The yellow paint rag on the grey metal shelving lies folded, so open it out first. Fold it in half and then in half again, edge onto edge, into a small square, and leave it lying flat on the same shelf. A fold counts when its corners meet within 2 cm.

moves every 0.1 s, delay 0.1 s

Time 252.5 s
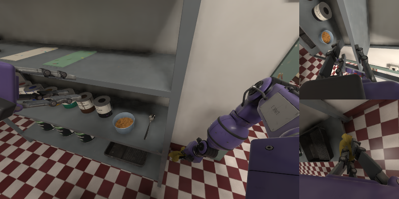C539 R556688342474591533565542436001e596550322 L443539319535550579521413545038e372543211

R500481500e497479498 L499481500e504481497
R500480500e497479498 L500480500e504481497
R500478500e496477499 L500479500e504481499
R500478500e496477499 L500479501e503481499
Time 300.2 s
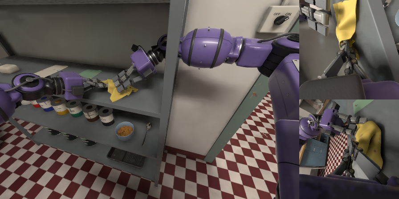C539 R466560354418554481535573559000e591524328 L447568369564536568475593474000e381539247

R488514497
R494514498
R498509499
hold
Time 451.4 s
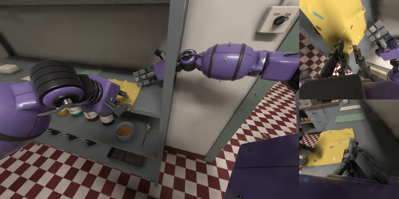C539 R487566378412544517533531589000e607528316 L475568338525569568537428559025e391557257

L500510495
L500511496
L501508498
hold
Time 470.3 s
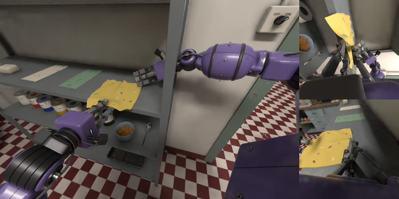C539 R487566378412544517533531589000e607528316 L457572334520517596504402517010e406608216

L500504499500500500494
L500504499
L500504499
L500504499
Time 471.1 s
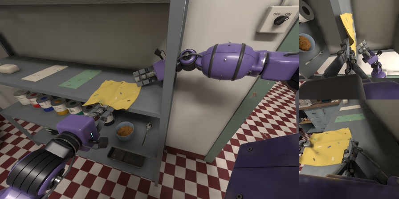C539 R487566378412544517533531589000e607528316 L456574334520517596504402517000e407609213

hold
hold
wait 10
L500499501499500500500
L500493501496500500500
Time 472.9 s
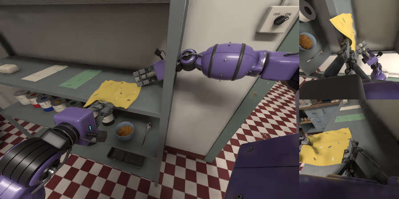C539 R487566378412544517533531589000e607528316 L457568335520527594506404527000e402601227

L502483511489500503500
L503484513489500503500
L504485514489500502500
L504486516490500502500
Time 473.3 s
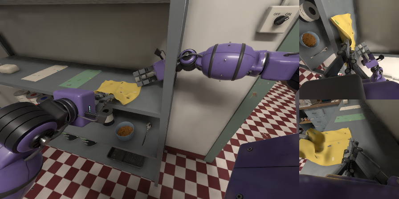C539 R487566378412544517533531589000e607528316 L458561341519543588509410542000e400589245

L504488517491500502500
L504490518491500502500
L504491519491500502500
L504493520491500502500
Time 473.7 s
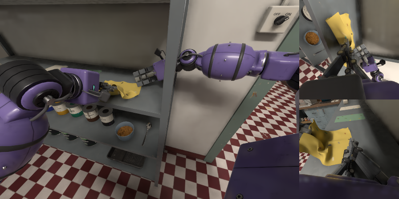C539 R487566378412544517533531589000e607528316 L460556348517556581512417555000e403577259

L505495520492500502500
L505496519493500502500
L504497517494500501500
L502498510
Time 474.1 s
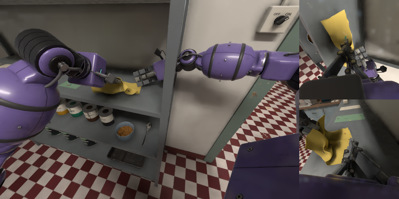C539 R487566378412544517533531589000e607528316 L462554357516566574514425564000e407568269

L500499503499500500500
hold
hold
hold
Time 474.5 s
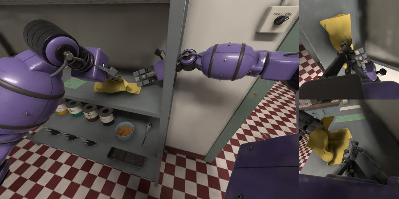C539 R487566378412544517533531589000e607528316 L462553358516567572514426566000e407568269

hold
hold
hold
hold
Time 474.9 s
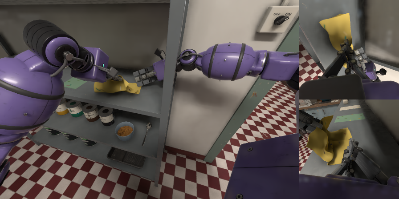C539 R487566378412544517533531589000e607528316 L462553358516567572514426566000e407568269

hold
hold
hold
hold
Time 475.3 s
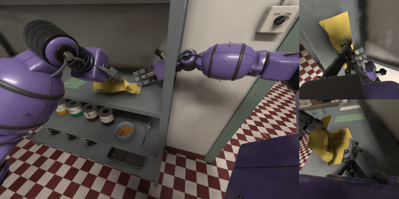C539 R487566378412544517533531589000e607528316 L462553358516567572514426566000e407568269

hold
L502502506499499501500
L503503511497499501500
L504502514496499501500
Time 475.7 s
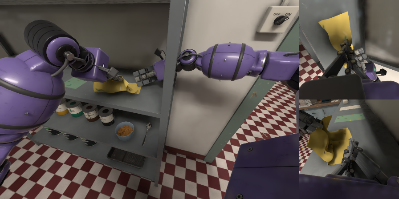C539 R487566378412544517533531589000e607528316 L463554360515568572514427567000e409566271

R501500500 L503502515496498501500
R504494499 L503504514496498500500
R508489497 L503504513497498500500e512496510
R514487493500499500500 L503505512497498501500
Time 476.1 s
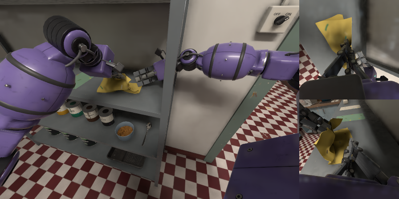C539 R488564377412544517533531589000e609525314 L464555366513573567513432572000e413563276

R519490490 L503507512496498501500
R521492489500498500500 L503508511496498501500
R520494489 L503509511497498501500
R519494490500498500500 L502510510497498501500
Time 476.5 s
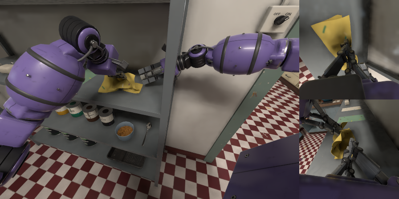C539 R496560373412544516531531590000e611511307 L466558371510577563512436576000e418561279

R516494491 L502512508496498500500
R510496494 L503512507496499500500
L502511506497499501500
L501506504
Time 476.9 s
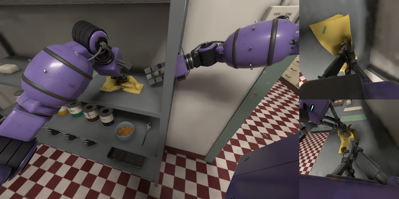C539 R502558370411544515530531590000e611502303 L467564375508581559511441580000e421560281

L500502501
hold
hold
hold
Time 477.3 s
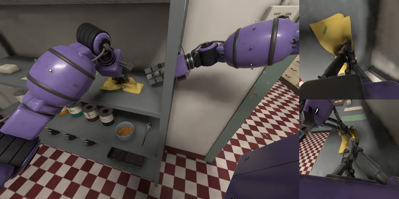C539 R502558370411544514530531590000e611502303 L467565376507581558510441580000e421560281

hold
hold
L500500500
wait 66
R500500500495503502510
R500499499490505505514
R500499499488507506500
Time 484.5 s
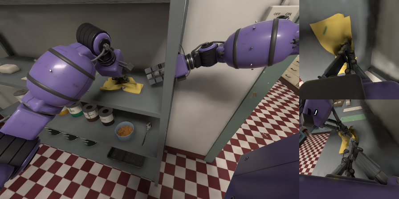C539 R502558370410542515532539586000e611502303 L467565376507581558510441580000e421560281

R499500499487508506521
R499500499486507506500
R499500499486507506520
R499499499486508506500
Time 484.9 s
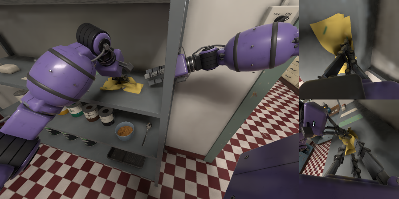C539 R502558369409537517537559572028e611502303 L467565376507581558510441580000e421560281

R500499498486508506509
R500500498486508506500
R499500499486507506508
R499500499487507506500
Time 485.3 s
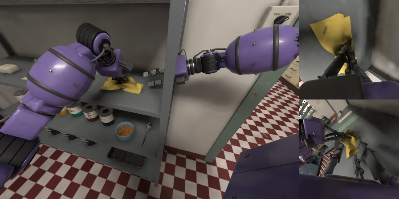C539 R501558369408533520538576553043e612501302 L467565376507581558510441580000e421560282

R500500499486508506509
R500499499486508506500
R499500499487508506507
R498503500487507506500
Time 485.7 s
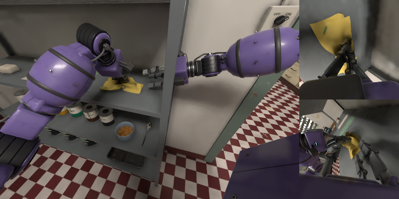C539 R501558368408529525536588531058e612501301 L467565376507581558510441580000e421560282

R498505503487507507500
R496508506488507507500
R495510506490506506500
R497507504494503503500
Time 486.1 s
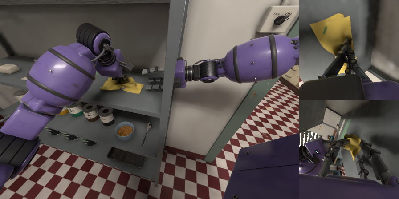C539 R500561370408525530529595511058e613506303 L467565376507581558510441580000e421560281

R499503501498501501503
R500500500
hold
hold
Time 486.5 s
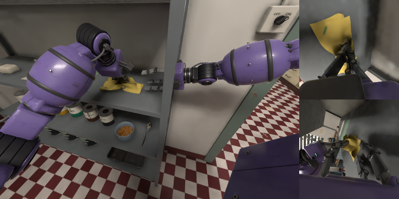C539 R499562371408524530528596509058e613506304 L467565376507581558510441580000e421560281

hold
hold
hold
hold
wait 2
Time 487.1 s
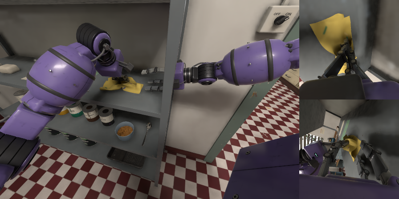C539 R499562371408524530528596509061e613506304 L467565376507581558510441580000e421560281

hold
hold
R500499500
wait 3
R495501501
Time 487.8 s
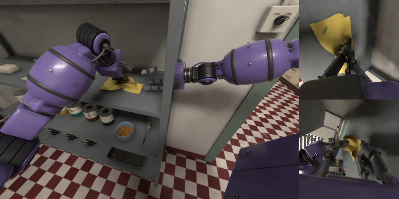C539 R499561371408524530528596509061e613506304 L467565376507581558510441580000e421560281

R491501502
R489501503
R489501504
R489501503
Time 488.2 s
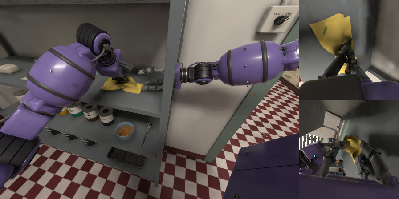C539 R495562372408524530528596509061e612511306 L467565376507581558510441580000e421560281

R489500503
R489500503
R489499504
R489498504
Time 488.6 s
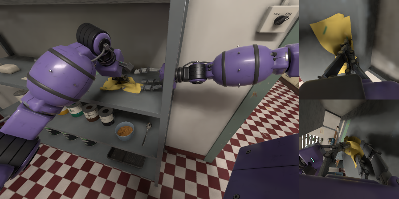C539 R490562373408524530528596509061e611517309 L467565376507581558510441580000e421560281

R489499504
R490499505
R492499506500501500500
R496498508500502500500
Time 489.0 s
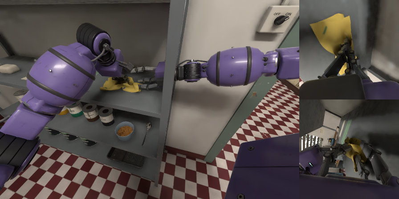C539 R486561375408524530528596509061e610521312 L467565376507581558510441580000e421560281

R500499509500502500500
R503499510500502500500
R505499511500502500500
R506499511500502500500
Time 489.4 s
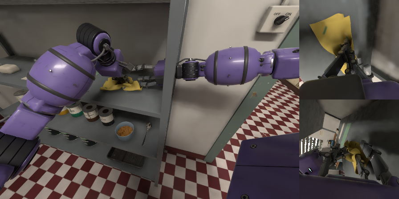C539 R487561380409524533528596508061e609521313 L467565376507581558510441580000e421560281

R506500510500503500500
R507500510
R507500509500502500500
hold
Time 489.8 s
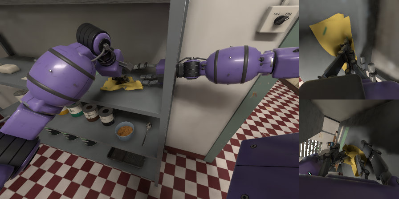C539 R489561384410524536528596507061e609521313 L467565376507581558510441580000e421560281

R501501501
hold
hold
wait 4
R498499495500499501504 L499498499
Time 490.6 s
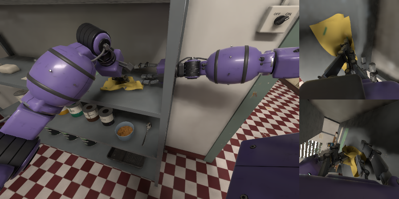C539 R490561384410524536529596507061e609521313 L467565376507581558510441580000e421560281

R497499489500498503510 L499496498
R497499487500498503500 L499496497
R497499487500498503514 L499496497501500500500
R495497487500497504500 L499496497
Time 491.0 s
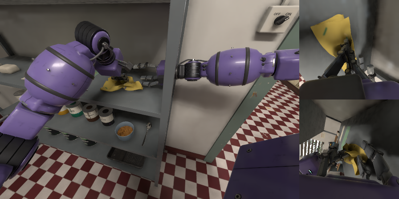C539 R489560380408521534525597507073e611522312 L466563375507581559510441580000e420559281

R494498487500497504504 L499496497
R493498491500498503500
R492499494500499502500
R489500498
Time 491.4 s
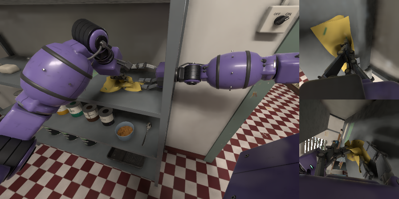C539 R486559375406516531520598508081e611525312 L466562374507580559510440580000e419559281

R487501501
R487499503
R489499503
R493499502
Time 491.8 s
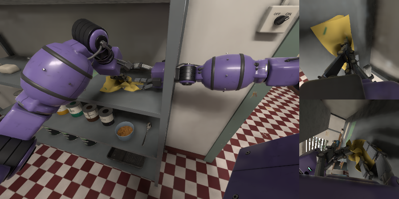C539 R480559376406516531519598508081e608529315 L466562374507580559510440580000e420559281

R498500501
hold
hold
hold
